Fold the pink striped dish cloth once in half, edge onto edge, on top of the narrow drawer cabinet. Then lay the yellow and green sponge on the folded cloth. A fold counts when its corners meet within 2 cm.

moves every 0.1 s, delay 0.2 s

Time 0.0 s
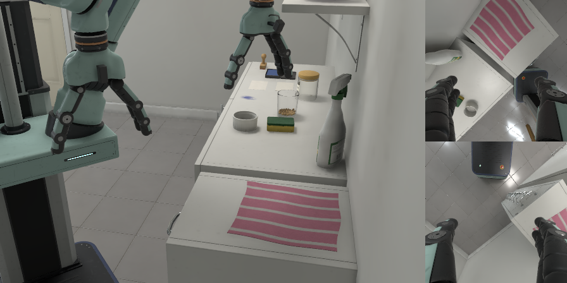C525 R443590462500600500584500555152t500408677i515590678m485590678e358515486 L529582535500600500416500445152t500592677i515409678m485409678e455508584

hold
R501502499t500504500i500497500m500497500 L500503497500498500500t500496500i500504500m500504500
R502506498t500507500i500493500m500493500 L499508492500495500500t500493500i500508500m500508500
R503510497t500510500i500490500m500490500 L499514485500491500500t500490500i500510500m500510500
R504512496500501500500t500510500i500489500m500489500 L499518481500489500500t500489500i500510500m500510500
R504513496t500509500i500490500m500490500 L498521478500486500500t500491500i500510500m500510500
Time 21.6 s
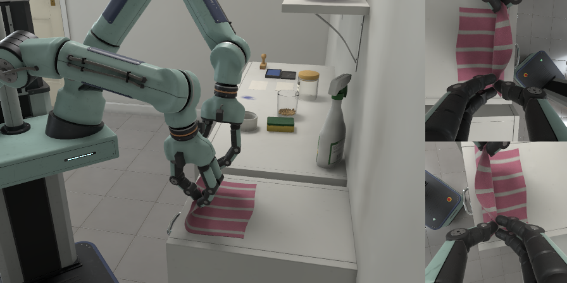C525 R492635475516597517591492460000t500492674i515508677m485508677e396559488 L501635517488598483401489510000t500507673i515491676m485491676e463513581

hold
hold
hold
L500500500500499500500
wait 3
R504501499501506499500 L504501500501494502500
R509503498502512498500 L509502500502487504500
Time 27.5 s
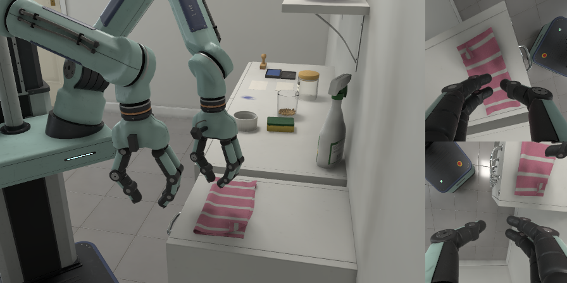C525 R464620453508600498599491486040t500468676i515531678m485531678e378533484 L502636495506600494416508554016t500520676i515481678m485482678e463516565

R464485501501485504500 L507514481498519497500t500502502i500499501m500498501
R468487500501487504500 L504517488498511498500t500494498i500505498m500505498
R473489500500488504500 L502521494t500500501i500501500m500501500e509512495
R479491501500490503500 L501521498t500498499i500502499m500503499
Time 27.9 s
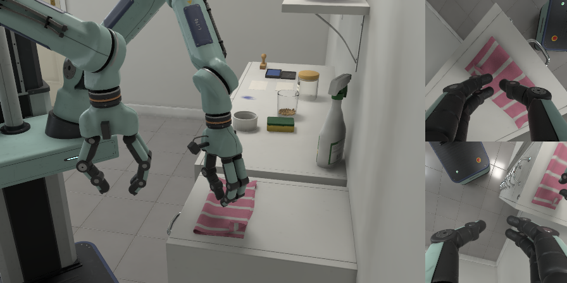C525 R451615454505600499600495507040t500468676i515531678m485531678e366523482 L506641485508599490437513576011t500517676i515484678m485484678e468522558

R484493501501493502500 L501517500t500494498i500505499m500505499
R490496500501496502500 L500509500t500500501i500499500m500499500
Lt500497499i500502499m500502499
Lt500504502i500497502m500497502
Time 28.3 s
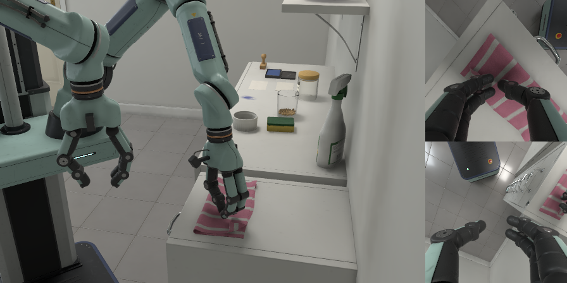C525 R440610454501600500597499522040t500468676i515531678m485531678e359518482 L507650483508599489439514578002t500512675i515488677m485488677e471527556

Lm500498501
hold
L500500500
L501501500t500502500i500499500m500498500
L502502498502500500500t500505500i500496500m500496500
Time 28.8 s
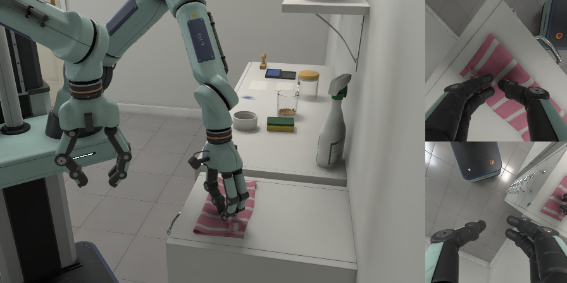C525 R440610454500600500597500523040t500468676i515531678m485531678e359518482 L507650483509599488439514578006t500515676i515485678m485486678e471527555

L503502496503500502500t500502500i500499500m500498500
L504503495503501502500t500505500i500496499m500496500
L504502496503500502500i500499499m500498500
L503501496t500508501i500495500m500495500
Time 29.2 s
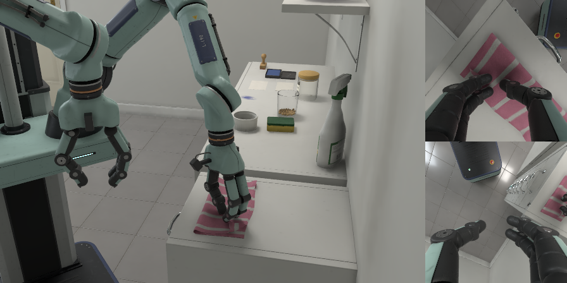C525 R440610454500600500597500523040t500468676i515531678m485531678e359518482 L508650482507599491439511579012t500518676i515483678m485483678e472528554

L503501496502500501500t500506501i500498500m500498500
L503502496t500508501i500495500m500495500
L503502496501500501500t500506501i500497500m500498500
L503502496501500501500t500508500i500494500m500495500
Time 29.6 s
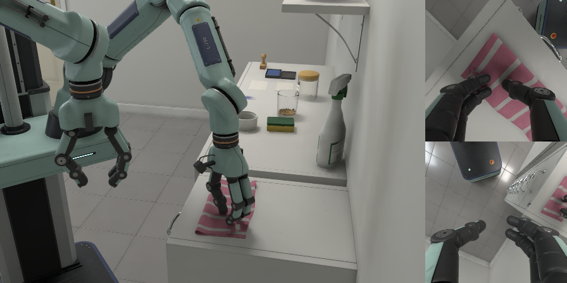C525 R440610454500600500597500523040t500468676i515531678m485531678e359518482 L509651481505600494439508579020t500523676i515480678m485480678e473531551

L503501496501500501500i500497500m500497500
L503501496t500508500i500495500m500494500
L503501496m500496500
L503501496500500500500t500507500i500494500m500494500
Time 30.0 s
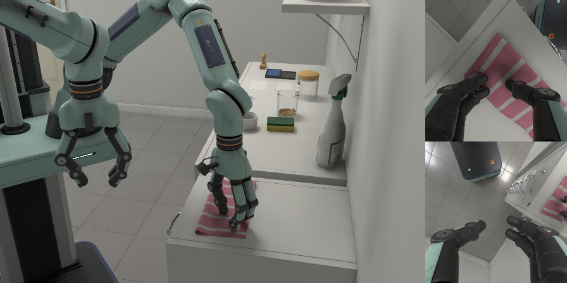C525 R440610454500600500597500523040t500468676i515531678m485531678e359518482 L510651479503600496439505579033t500531676i515475678m485475678e474533549

L503502496501500501500t500506501
L503501496t500508500i500493500m500493500
L503501496t500505501m500496500
L503501496t500508500i500491500m500493500
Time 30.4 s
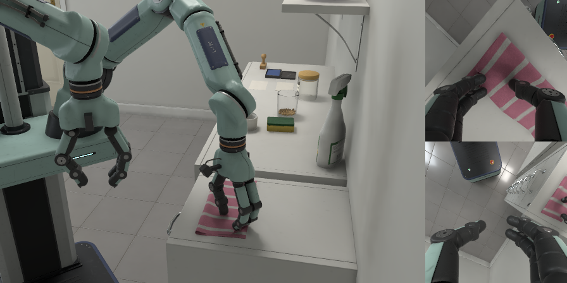C525 R440610454500600500597500523040t500468676i515531678m485531678e359518482 L512651478503600497439504579044t500537676i515470678m485470678e475535547

L502501497500500500500t500509500i500488500m500492500
L502502497t500512500i500484500m500490500
Lt500514500i500484500m500489500
Lt500514499i500490500m500490500
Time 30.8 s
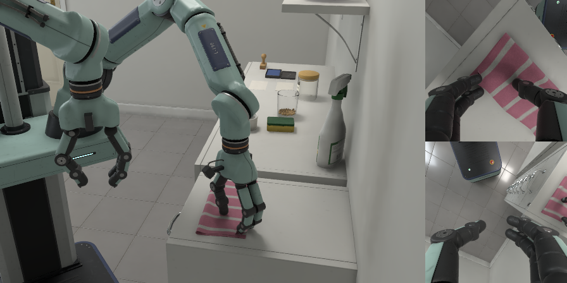C525 R440610454500600500597500523040t500468676i515531678m485531678e359518482 L513651476502600497439503579062t500546676i515460678m485461678e475536546

Lt500511499i500497500
Lm500496500
Lt500502500
Lt500499501
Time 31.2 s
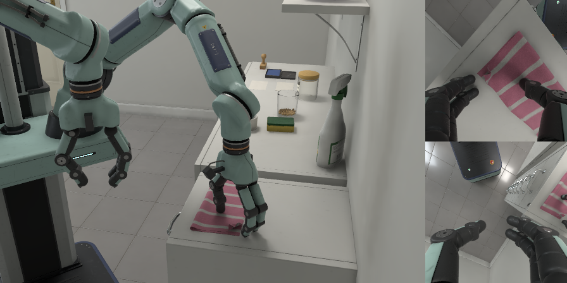C525 R440610454500600500597500523040t500468676i515531678m485531678e359518482 L513651476502600497439503579086t500559676i515448678m485451678e475537545

L500500500500500500500t500497501
L500497500t500495501
L500491500t500500501m500501500
L499485501t500496500i500504500m500504500
L498481501t500493500i500508500m500507500
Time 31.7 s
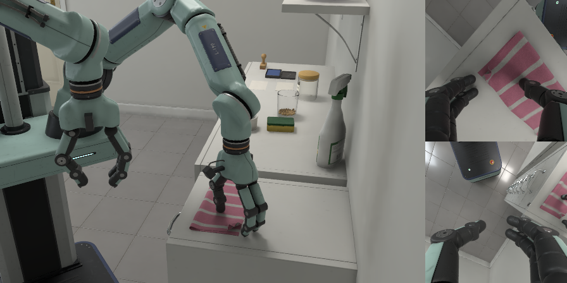C525 R440610454500600500597500523040t500468676i515531678m485531678e359518482 L513650476502600498439503579086t500558676i515449678m485450678e475537545

L494483505499500499500t500489500i500510500m500510500
L489487511498500498500t500488500i500511500m500511500
L486494515497500498500t500488500i500512500m500512500
L486499515497500498500t500488500i500512500m500512500
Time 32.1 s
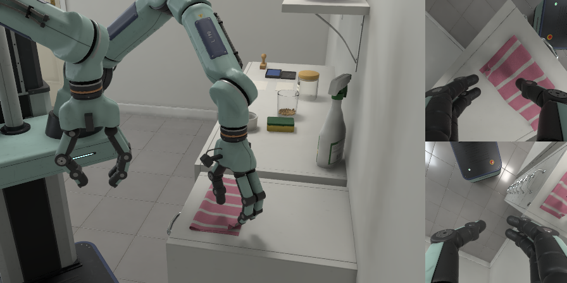C525 R440610454500600501597500523040t500468676i515531678m485531678e359518482 L511643477503600496439505579070t500550677i515457678m485458678e473533548

L489506511t500488500i500512500m500512500
L494511506t500489500i500505500m500505500
L498514503t500490500i500505500m500505500
L499515502t500495500i500503500
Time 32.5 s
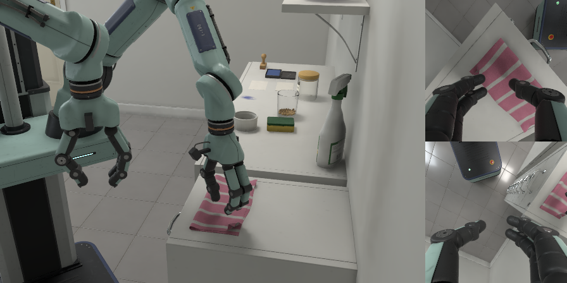C525 R440610454500600501597500523040t500468676i515531678m485531678e359518482 L506644483506600493439509579042t500536677i515470678m485471678e470526555

L499513500t500499500i500501500m500501500
L500510500t500495499i500504499m500505499
L501506500t500498500i500501500m500501500
L500503500t500496499i500502500m500503499
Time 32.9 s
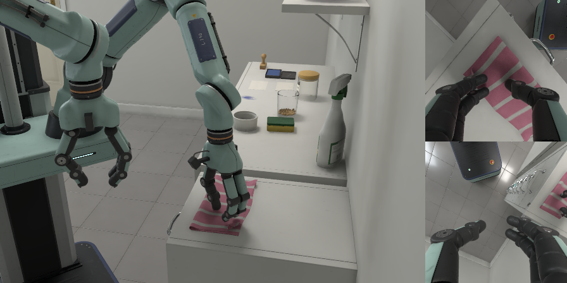C525 R440610454500600500597500523040t500468676i515531678m485531678e359518482 L506650483505600493439508579033t500529677i515473678m485474678e471528553

Lt500501501i500500501m500498501
Lm500498500
hold
Lt500502501
hold
L501502499t500503501i500499500
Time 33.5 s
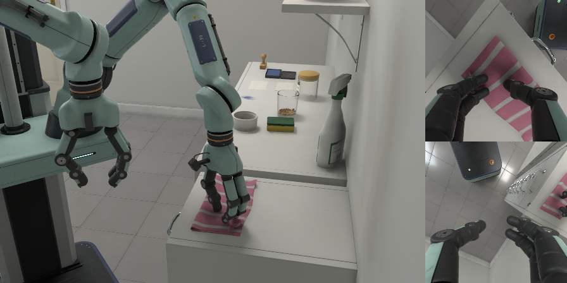C525 R440610454500600500597500523040t500468676i515531678m485531678e359518482 L506650483505600494439508579029t500526676i515474678m485474678e472529553

L502501498500500500500t500507501i500496500m500496500
L503501496501500501500t500504501i500499500m500499500
L503502496t500507501i500497500m500497500
L503502496501500501500t500504501i500499500m500499500
L503501496501500501500t500507500i500496500m500496500
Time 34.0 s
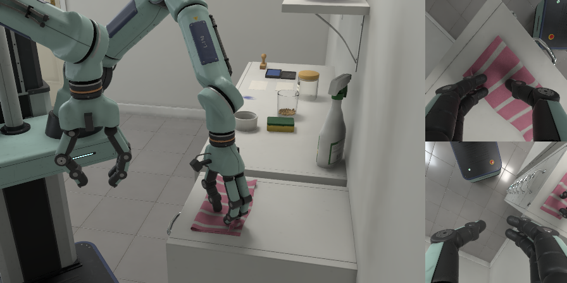C525 R440610454500600500597500523040t500468676i515531678m485531678e359518482 L507650482504600495439507579035t500530677i515472678m485472678e472530552

L503501496t500504500i500499500m500499500
L503502496501500500500t500505500i500496500m500496500
L503501496t500507500i500494500m500494500
L502501497500500500500t500511499i500490499m500490500
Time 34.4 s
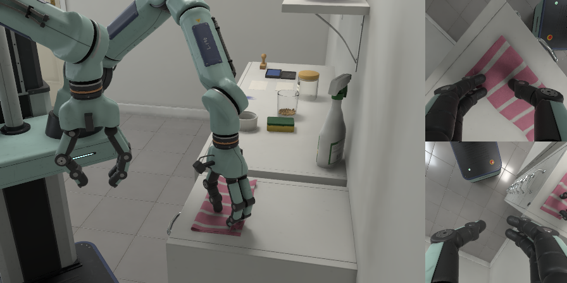C525 R440610454500600500597500523040t500468676i515531678m485531678e359518482 L508650481503600496439505579043t500536677i515470678m485470678e473531550

Lt500511499m500491500
Li500494500
L500500500500500500500
Lt500501500i500501500m500502500
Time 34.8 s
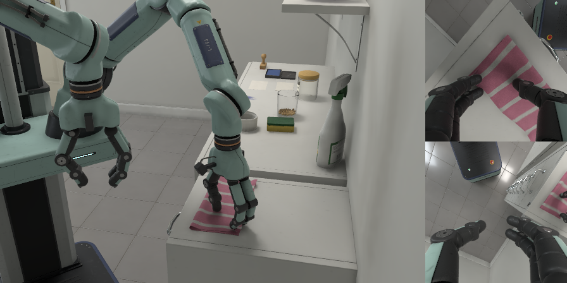C525 R440610454500600500597500523040t500468676i515531678m485531678e359518482 L509651480503600497439504579061t500545676i515462678m485462678e473533549

Lt500492500i500506499m500506499
L500500500t500484498i500511498m500511498
L500501500501500501500t500480497i500513497m500513497
L500503500503500502500t500486498i500511499m500511499
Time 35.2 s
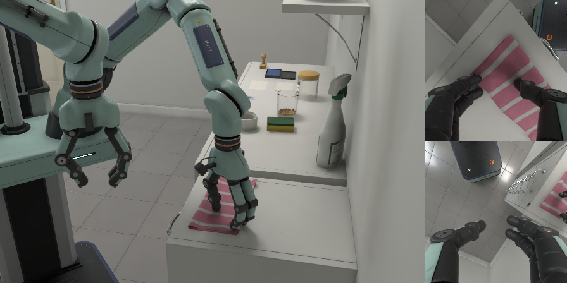C525 R440610454500600500597500523040t500468676i515531678m485531678e359518482 L509651480503600497439504579060t500545676i515463678m485463678e473533548

L500504499502500502500t500494500
L500504499501500501500t500508503i500491503m500491503
Lt500514503i500484502m500483502
L500500500500500500500t500517503i500480502m500480502
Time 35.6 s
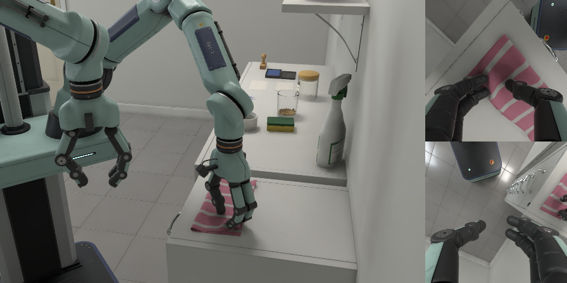C525 R440610454500600500597500523040t500468676i515531678m485531678e359518482 L509651480501600499439501579032t500529674i515474676m485474676e474534547

Lt500515502i500483501m500483501
Lt500512501i500487501m500491501
Lm500501500
Lm500505500
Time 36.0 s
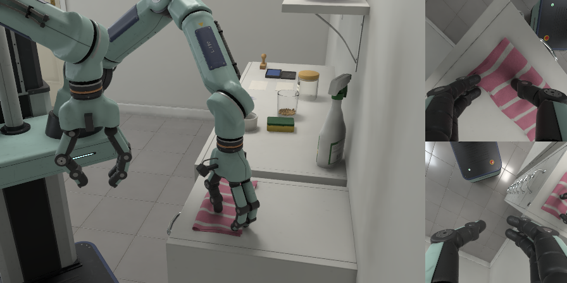C525 R440610454500600501597500523040t500468676i515531678m485531678e359518482 L509651479500600499439501579061t500542677i515459678m485456678e474534547

hold
L499502502i500495501m500503500
L499503502t500503501i500496501
L499503502501500500500
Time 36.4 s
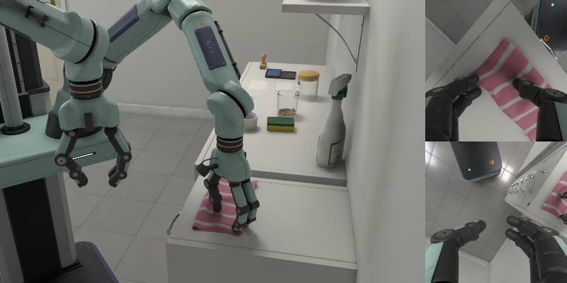C525 R440610454500600500597500523040t500468676i515531678m485531678e359518482 L509651479500600499439501579066t500546677i515456678m485458678e474534547

L499503502t500502501i500498501
hold
Lt500502500i500499501
hold
Lt500502500i500500501
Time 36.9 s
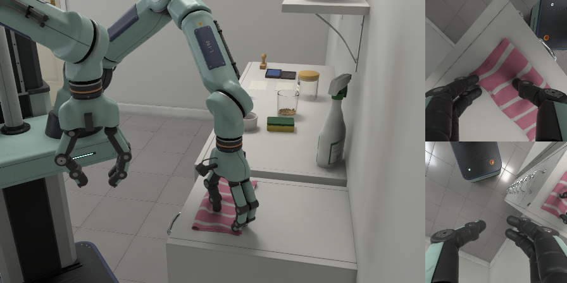C525 R440610454500600500597500523040t500468676i515531678m485531678e359518482 L509651480501600500439501579065t500544677i515456678m485458678e474534547

Li500501500
Lt500501500
Li500501500
hold
hold
Lt500501500i500501500
Lt500500499
Lt500499500
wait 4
L500493500
L500485501t500502500i500498501m500499500
L500475503t500506500i500494501m500495500
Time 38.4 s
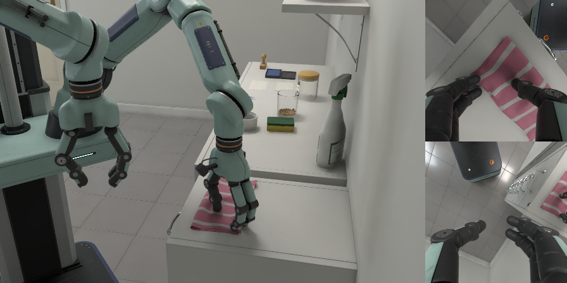C525 R440610454500600500597500523040t500468676i515531678m485531678e359518482 L509651480501600499439501579062t500543677i515459678m485458678e474534547

L501470506500497500500t500509500i500491500m500492500
L503469511500489500500t500511500i500489500m500489500
L504472517501481501500m500491500
L505475520501478501500t500505500
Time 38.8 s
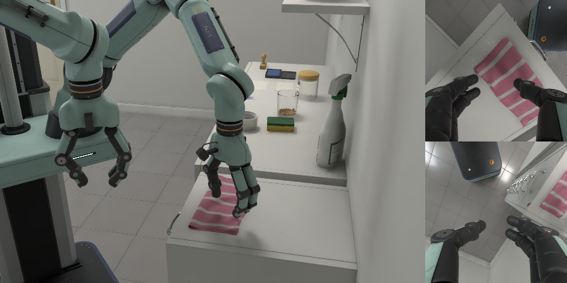C525 R440610454500600501597500523040t500468676i515531678m485531678e359518482 L509642481501600500438501578070t500547677i515454679m485455678e471530550

L505477520500479501500
L505480517500482500500
L504484514501486500500
L502491508501492501500
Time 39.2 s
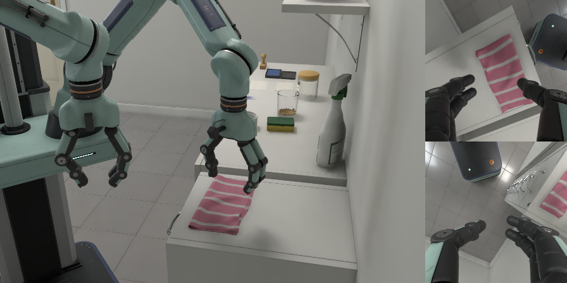C525 R440610454500600501597500523040t500468676i515531678m485531678e359518482 L511629490500600500416500554086t500555677i515446679m485446678e467523557

hold
hold
hold
L503501511499496499500
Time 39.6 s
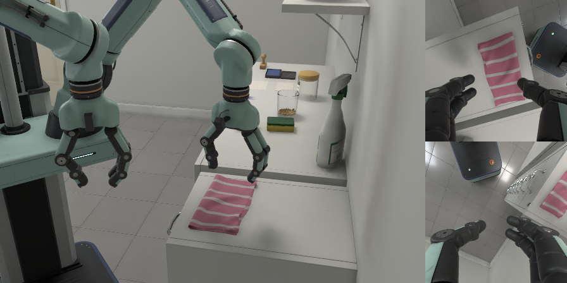C525 R440610454500600500597500523040t500468676i515531678m485531678e359518482 L512626493499600500411499545087t500555677i515446679m485446678e466520559

L507501522498491498500
L511501534496486497500
L512501540495483496500
L514502546495481496500
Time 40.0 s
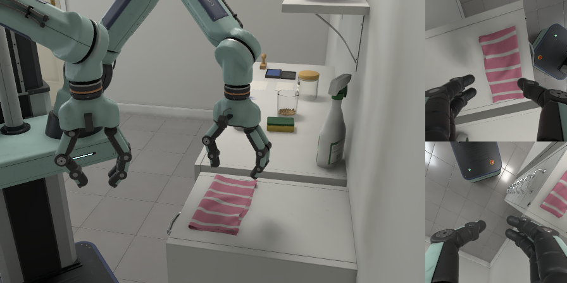C525 R440610454500600501597500523040t500468676i515531678m485531678e359518482 L514627499501600498407502537087t500555677i515446679m485446678e465519562

L515502550495479496500
L516503552494478496500
L516503553494478495500
L516502553494478495500
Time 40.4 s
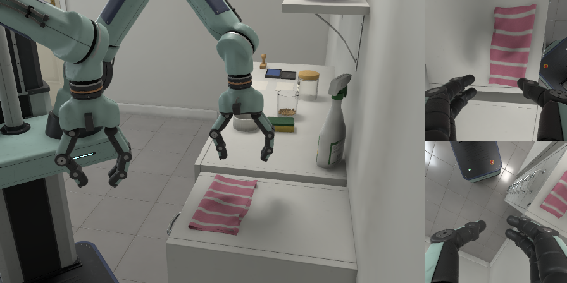C525 R440610454500600501597500523040t500468676i515531678m485531678e359518482 L519628516508599493401509513087t500556677i515446679m485446678e461513576

L516502552495478495500
L516503552495478496500
L517503552494478496500
L517503552494478495500
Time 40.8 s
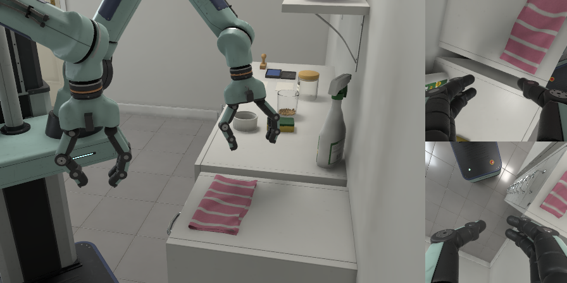C525 R440610454500600501597500523040t500468676i515531678m485531678e359518482 L526629538518598488403515479087t500556677i515446679m485446678e456508588

L516502552495478495500
L516502551495478495500
L516503551494478495500
L517503552494478495500
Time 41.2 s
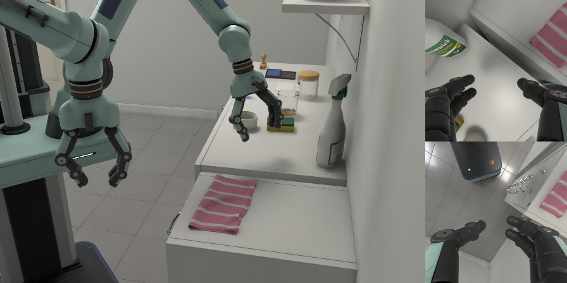C525 R440610454500600501597500523040t500468676i515531678m485531678e359518482 L535630563529595488419518445087t500556677i515446679m485446678e452506595

L516503552495478496500
L516503551495478495500
L516503551495477495500
L516503551495478495500
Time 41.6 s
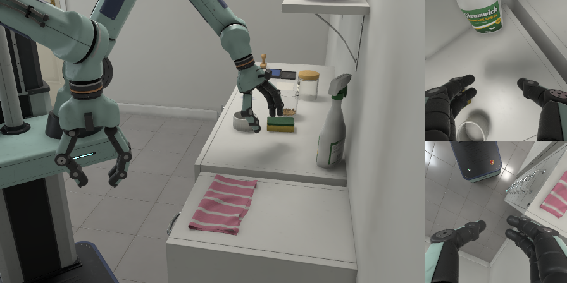C525 R440610454500600501597500523040t500468676i515531678m485531678e359518482 L542631585539592491442517420087t500556677i515446679m485446678e451506600

L516503549495479495500
L514502544495482496500
L512502536496484496500
L509501528497488497500
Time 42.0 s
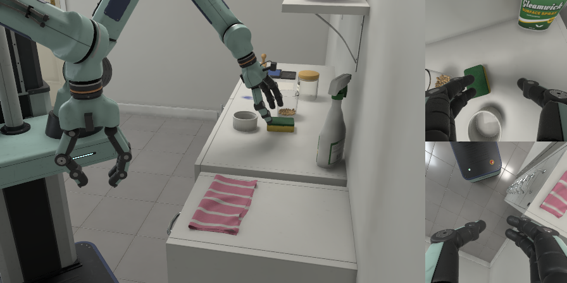C525 R440610454500600500597500523040t500468676i515531678m485531678e359518482 L549632606547588497471512405087t500556677i515446679m485446678e453508603

L506501520498491498500
L503500511
L501500504
hold
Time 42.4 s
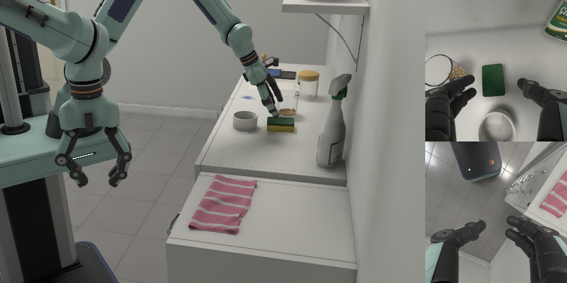C525 R440610454500600500597500523040t500468676i515531678m485531678e359518482 L552633617550587501488509401087t500556677i515446679m485446678e455510605

hold
L504509502500499500500
L508518505
L509523505500499500500
